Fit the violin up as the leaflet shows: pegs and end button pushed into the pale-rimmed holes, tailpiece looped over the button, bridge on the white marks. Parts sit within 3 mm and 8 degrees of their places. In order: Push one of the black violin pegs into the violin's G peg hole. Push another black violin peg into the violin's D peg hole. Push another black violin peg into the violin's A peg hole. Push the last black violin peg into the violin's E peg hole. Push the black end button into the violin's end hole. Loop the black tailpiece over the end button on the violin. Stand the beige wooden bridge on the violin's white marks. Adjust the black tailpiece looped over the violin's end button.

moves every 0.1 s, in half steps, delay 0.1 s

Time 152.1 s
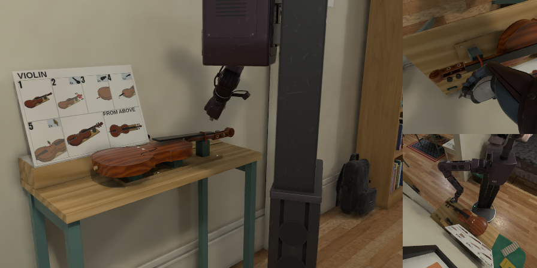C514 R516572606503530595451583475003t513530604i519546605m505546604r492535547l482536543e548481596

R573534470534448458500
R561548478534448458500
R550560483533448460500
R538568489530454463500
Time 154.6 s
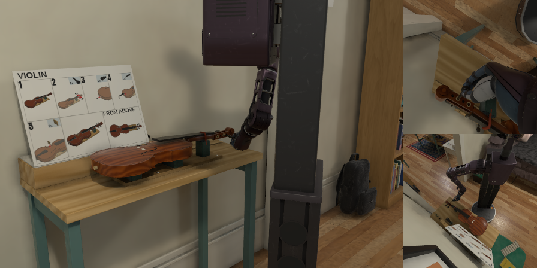C514 R530595603453505588502600496003t513530604i519546605m506546605r492536547l482536542e557508586

R492500507
R492498507
R492500507500498500500
R491498508
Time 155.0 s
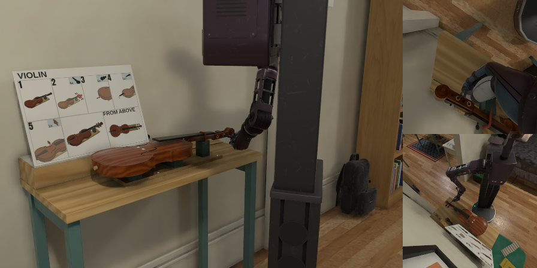C514 R530595604451505587499600494003t513530604i519546605m506546605r492536547l482536542e557507587

hold
R491498506500500500500
hold
hold
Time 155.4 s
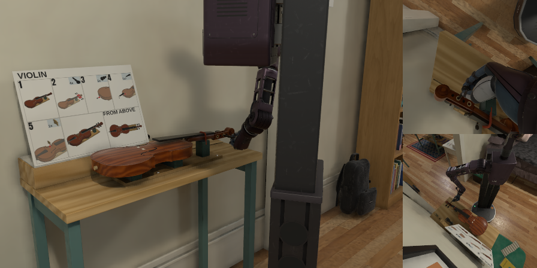C514 R530596604451506587500600493003t513530604i519546605m506546604r492536547l482536542e557507587

R493498502
R497498500
R500498497
R501498498
R499498502t501516494i499493498m499494498
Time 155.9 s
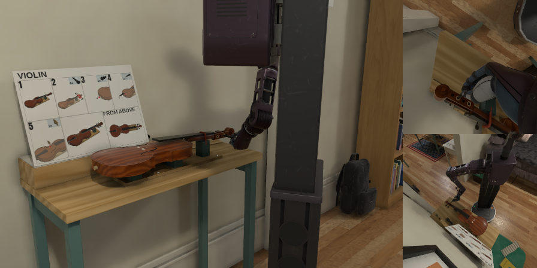C514 R530595604451505587499600493003t513530604i519546605m506546604r492536547l482536542e557507587

R496498505
R492498507
R490498507
hold
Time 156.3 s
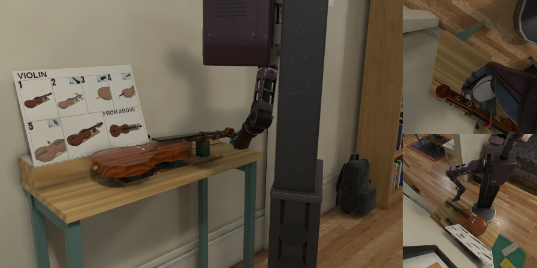C514 R530595604451506587500600493003t513531604i520546606m506547605r492536547l482536542e557507587

hold
R491500506
hold
hold
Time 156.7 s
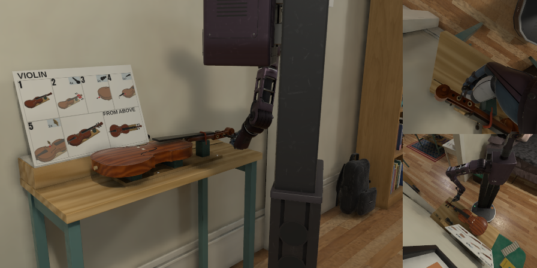C514 R530595604451506587500600493003t513531604i520546606m506547605r492536547l482536542e557507587

hold
R493498502
R496498499
R500498497
R501498498
R499498502
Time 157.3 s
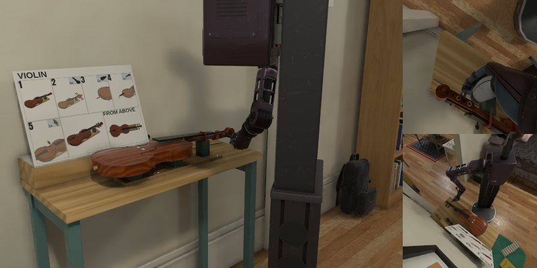C514 R530595604451505587499600493003t513531604i520546606m506547605r492536547l482536542e557507587

R496498505
R492498507
R490498507
hold
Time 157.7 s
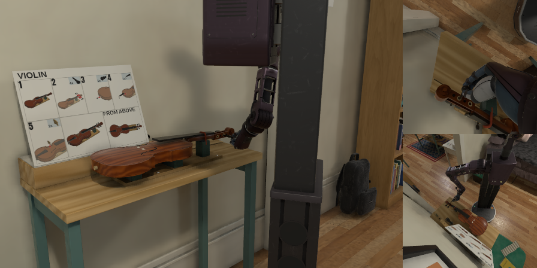C514 R530595604451506587500600493003t513531604i520546606m506547605r492536547l482536542e557507587

R491498506
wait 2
R493498502
R497498500
R498498499
R501498498
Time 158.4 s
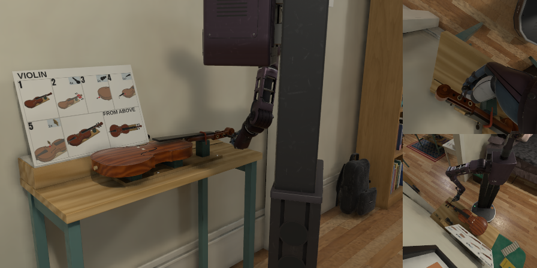C514 R530595604451506587500600493003t513531604i520546606m506547605r492536547l482536542e557506587

R500498500t501514495i498492497m499492496
R499498502
hold
R497500500
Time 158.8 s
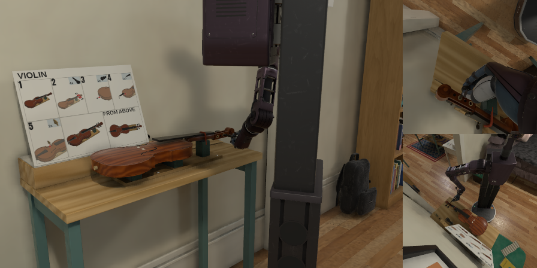C514 R530595605451505587499600493003t513531604i519546606m505547605r492536547l482536542e557506587

hold
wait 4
R497498500
hold
hold
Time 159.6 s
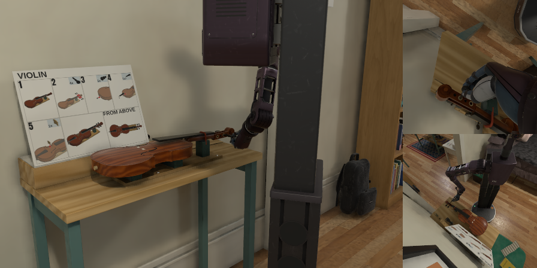C514 R530595605451505587499600493003t513531604i519546606m505547605r492536547l482536542e557506587

R496500499
R494500501
hold
hold
